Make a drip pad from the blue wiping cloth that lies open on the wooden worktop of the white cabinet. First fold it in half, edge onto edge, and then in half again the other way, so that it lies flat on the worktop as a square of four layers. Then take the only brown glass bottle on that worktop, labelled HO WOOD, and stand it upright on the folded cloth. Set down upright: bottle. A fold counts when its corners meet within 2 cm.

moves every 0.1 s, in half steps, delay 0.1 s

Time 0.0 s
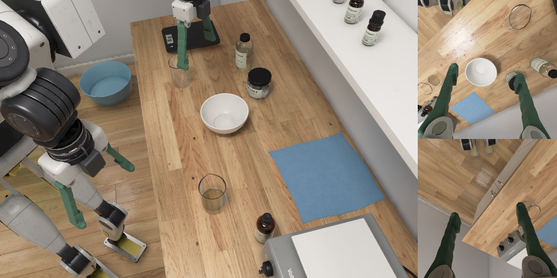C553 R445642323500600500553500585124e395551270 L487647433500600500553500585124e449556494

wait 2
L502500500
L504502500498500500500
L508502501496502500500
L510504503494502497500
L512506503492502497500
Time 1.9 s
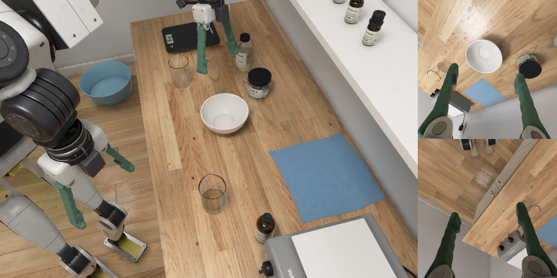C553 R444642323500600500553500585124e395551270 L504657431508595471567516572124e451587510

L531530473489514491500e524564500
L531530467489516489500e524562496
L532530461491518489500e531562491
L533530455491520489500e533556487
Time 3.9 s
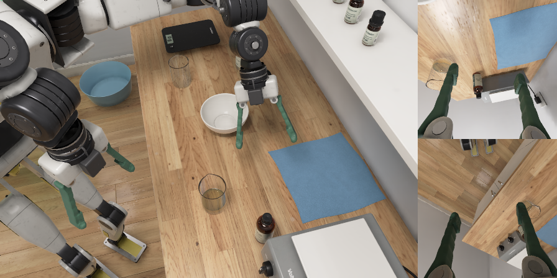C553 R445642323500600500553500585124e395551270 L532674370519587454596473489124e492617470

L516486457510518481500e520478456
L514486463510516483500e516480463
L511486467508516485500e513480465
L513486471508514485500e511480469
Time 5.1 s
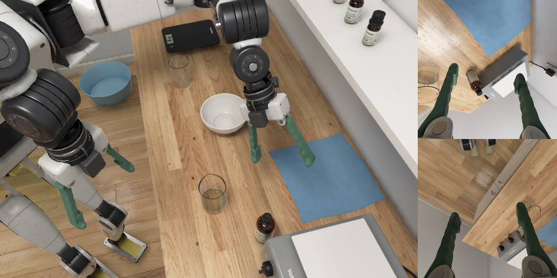C553 R444642323500600500553500585124e395551270 L538667354532586461579453460124e498607454

L498504502
hold
L500500500500500500460
L508512505508508499460e503490486
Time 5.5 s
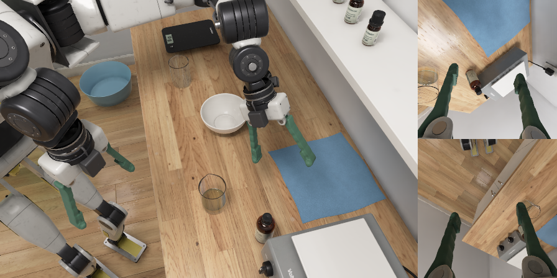C553 R445642323500600500553500585124e395551270 L538667354532586461579453460124e498607454

L517526510522518496460e505468472
L523536514535528493500e507450450
L525544514541534490460e506442436
L526550517545536488460e503446424
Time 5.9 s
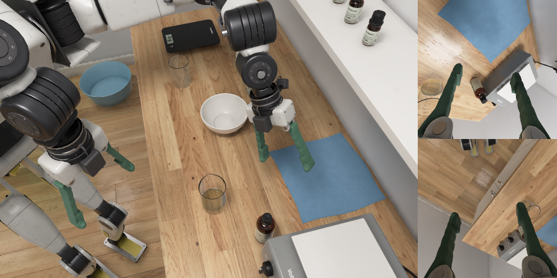C553 R445642323500600500553500585124e395551270 L542673356530592473569460439094e500598444

L526548517545538488468e500454416
L528554517543536490500e500472418
L532566519541534490500e502502420
L530570517539532492500e502516422
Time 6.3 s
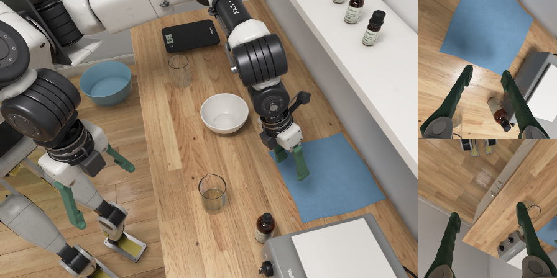C553 R444642323500600500553500585124e395551270 L549685360532595495545481413055e500592426

L527570515535528491500
L519558508523518492500
L510546503511508495500
L504538502504504498500
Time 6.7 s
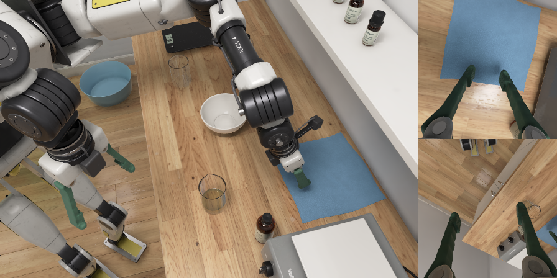C553 R445642323500600500553500585124e395551270 L554697362536593509529498404055e500596416

L500532500
L498522498e502520500
Le502512504
L500502500
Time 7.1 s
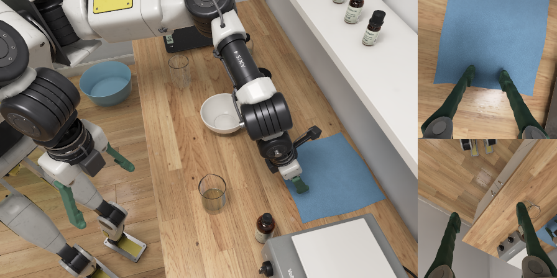C553 R445642323500600500553500585124e395551270 L554704363537592511527500404055e500601414

hold
hold
hold
L500502500
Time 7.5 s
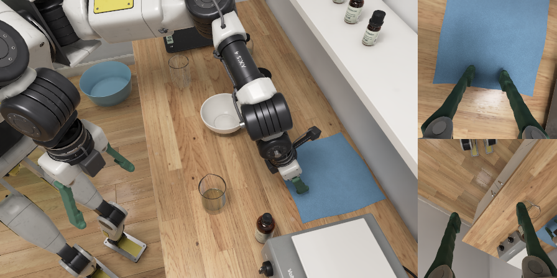C553 R444642323500600500553500585124e395551270 L554705363537592510527500404055e500602415

L500504500
L500506500
L500508500500500500490
hold
